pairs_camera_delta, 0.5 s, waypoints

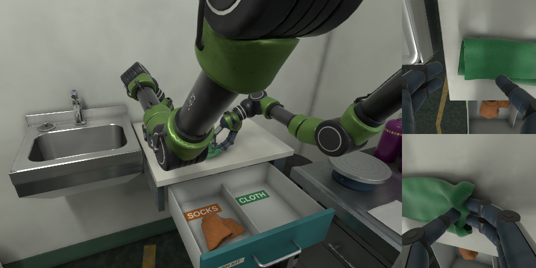R 72 51 987, -41 86 31, 86 25 44, 5, tips 0 -19 146, 12 3 148, -12 1 146. L -142 15 891, -4 89 45, 95 -11 28, 72, tips 0 45 146, 12 -44 147, -12 -44 146. Base. Camera 1337, 4 -89 -46

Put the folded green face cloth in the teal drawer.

R: position x=+0 y=+0 z=+1 grip=-4 thumb thumb_x=+0 thumb_y=+12 thumb_z=-4 index index_x=+0 index_y=-10 index_z=-5 middle middle_x=+0 middle_y=-5 middle_z=-3 | L: position x=-5 y=+21 z=+10 rotation rx=+1.5 ry=+3.0 rz=-3.2 grip=-33 thumb thumb_x=+0 thumb_y=-17 thumb_z=+0 index index_x=+0 index_y=+17 index_z=+0 middle middle_x=+0 middle_y=+17 middle_z=+0 | base forward=+0 left=+0 turn_left=+0.0
